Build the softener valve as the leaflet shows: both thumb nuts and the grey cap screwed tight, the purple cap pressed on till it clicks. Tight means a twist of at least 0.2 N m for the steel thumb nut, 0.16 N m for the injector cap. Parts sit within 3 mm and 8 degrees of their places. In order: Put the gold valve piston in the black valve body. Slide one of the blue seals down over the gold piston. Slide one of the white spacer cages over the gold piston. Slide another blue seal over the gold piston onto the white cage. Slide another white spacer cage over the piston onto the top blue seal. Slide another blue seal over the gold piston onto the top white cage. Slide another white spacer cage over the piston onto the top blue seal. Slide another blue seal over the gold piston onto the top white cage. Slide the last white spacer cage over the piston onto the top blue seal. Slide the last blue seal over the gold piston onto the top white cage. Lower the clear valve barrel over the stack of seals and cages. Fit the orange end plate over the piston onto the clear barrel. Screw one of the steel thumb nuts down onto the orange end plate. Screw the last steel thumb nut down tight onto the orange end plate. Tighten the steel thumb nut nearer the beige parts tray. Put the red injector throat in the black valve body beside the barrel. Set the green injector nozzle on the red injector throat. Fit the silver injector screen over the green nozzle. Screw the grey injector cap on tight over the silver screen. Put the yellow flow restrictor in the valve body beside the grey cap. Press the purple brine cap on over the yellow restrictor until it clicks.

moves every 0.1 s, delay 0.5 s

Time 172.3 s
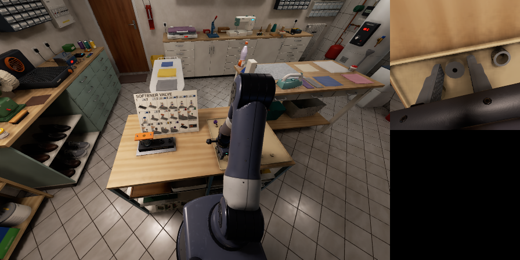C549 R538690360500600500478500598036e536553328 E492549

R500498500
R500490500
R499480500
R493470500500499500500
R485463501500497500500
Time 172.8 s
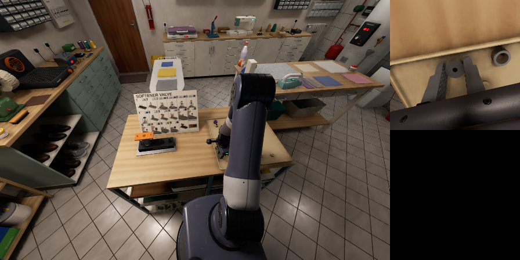C549 R538690360500600500478500598025e536553328 E492549

R470462504500491500500
R456467507500483500500
R447473509500477501500
R445478509500474501500
R442482510500471501500
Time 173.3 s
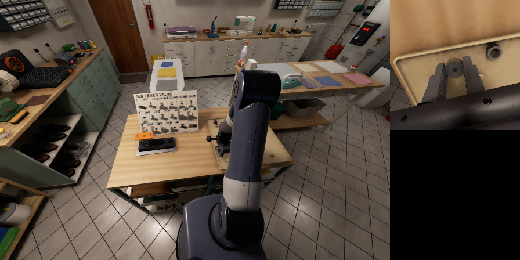C549 R536680360500600500477500597025e533545318 E492549

R442484510500469501500
R442485510500467501500
R442485510500466501500
R442485510500466501500
R441484510500465501500
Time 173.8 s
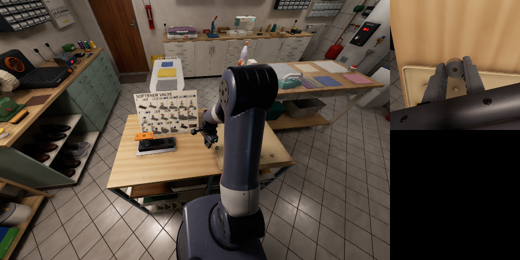C549 R510664365500600500442500582025e520541311 E492549

R443484510500467501500
R443484510500468501500
R442485510500470501500
R443487510500473501500
R447491509500477501500
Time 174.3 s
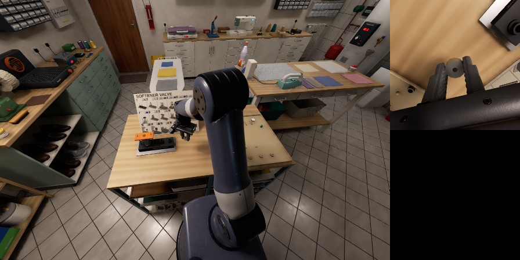C549 R477655370500600500405500530025e506545311 E492549

R452495508500481501500
R462503506500487501500
R473510504500492500500
R486513502
R496512500
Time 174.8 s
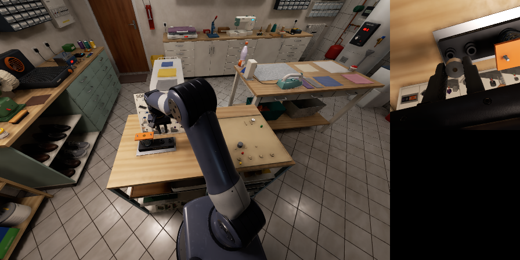C549 R445647376499600500404499474025e491555316 E492549

R500506499
R501501499
hold
hold
hold
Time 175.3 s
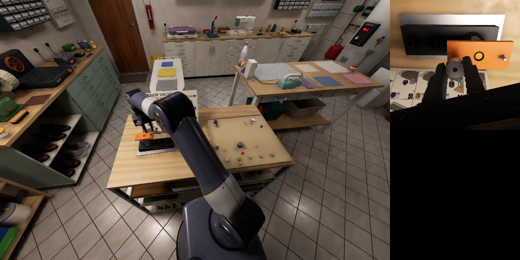C549 R429651378500600500410500457025e483564320 E492549

hold
R502498499
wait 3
R502500499
R502502500
R502502500
R501502499
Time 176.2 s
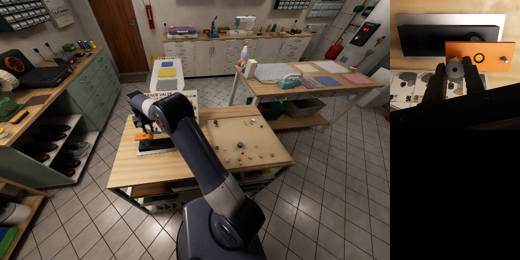C549 R429653378500600500410499457025e483564320 E492549

R501502499
R501502499
R501502499
R501501499
R501501499
R502501499
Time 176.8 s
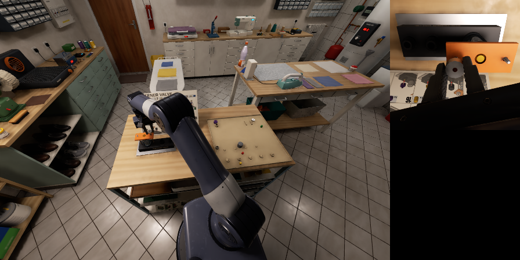C549 R429654379500600500410499457025e483565320 E492549

R502502499
R501503500
R501503500
R501503500
R501503500
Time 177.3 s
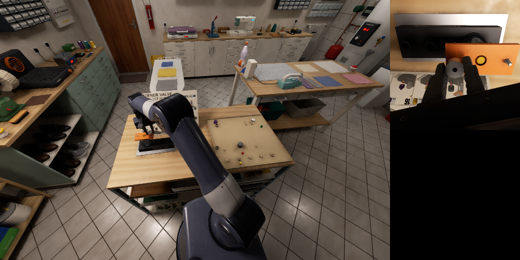C549 R429655379500600500410499457025e482565321 E492549

R501503499
R501502500
hold
R501499500
hold
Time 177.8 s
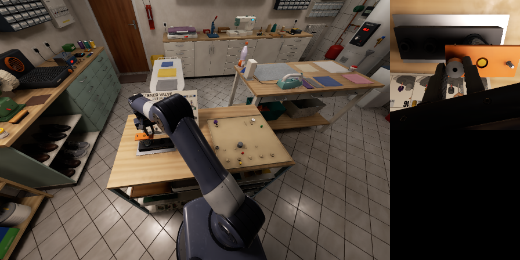C549 R429657379500600499410499457025e482566321 E492549

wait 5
R501499500500503501500
R501499500500524500500
R501499500501546500500
R501499500501555500500
R501499500500557500500
R501499501500558500500
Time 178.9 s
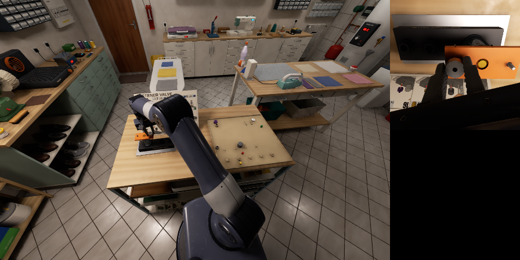C549 R429658378500600499409499459025e482566321 E492549

R501499501500557499500
R501499501500556499500
R501499501500557499500
R501499501500558499500
R501499501500557499500
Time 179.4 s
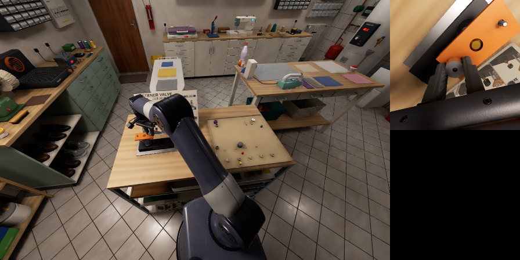C549 R429658379499600500416499555025e482566321 E492549

R501499501500558500500
R501499501500558500500
R501499501500557500500
R501499501500557500500
R501499501500557499500
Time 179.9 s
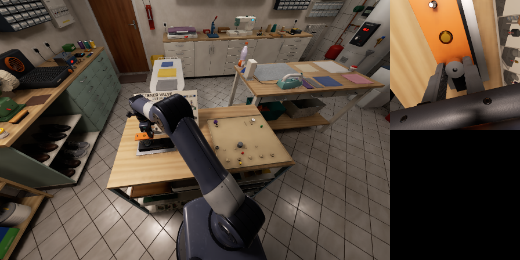C549 R429658379499600500509500600025e482566321 E492549

R502499501500558499500
R502499501501557500500
R502499501501558500500
R502499501500557499500
R502499501500557499500
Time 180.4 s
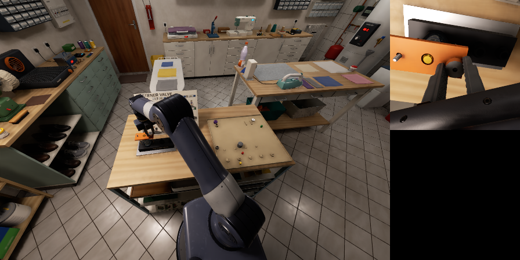C549 R429658379499600499593501537025e482566321 E492549

R502499501500558499500
R502499501500558499500
R502499500500558499500
R502499500500558499500
R502499500500558499500
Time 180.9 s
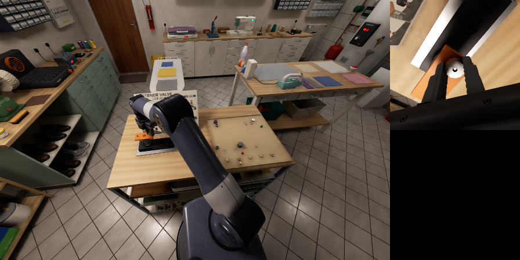C549 R429658379499600499576501435025e482566321 E492549

R502499500500554499500
R502499500500533499500
R502499500500512499500
hold
hold
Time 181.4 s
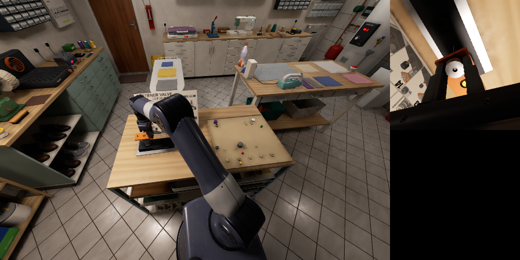C549 R429658379498600500476500403025e482566321 E492549

R502500500500499500515
R502500500500499500509
R501499500
hold
R501499499500496500500
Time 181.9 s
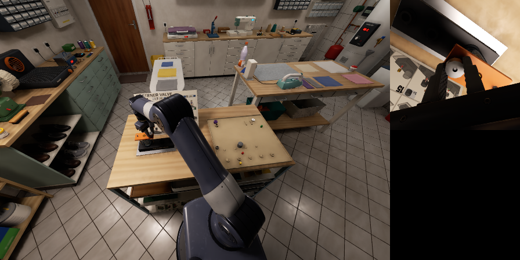C549 R429658379499600500448499415025e482566321 E492549

R501499499500476500500
R501499499500455500500
R501499499500445500500
R501499499500445501500
R501498499500443501500
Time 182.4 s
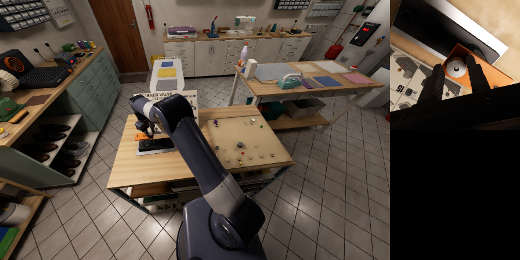C549 R429658379499600500451499413034e482566321 E492549

R501498499500443500500
R501499499500443500500
R501499499500443501500
R501499500500444501500
R501499500500444500500
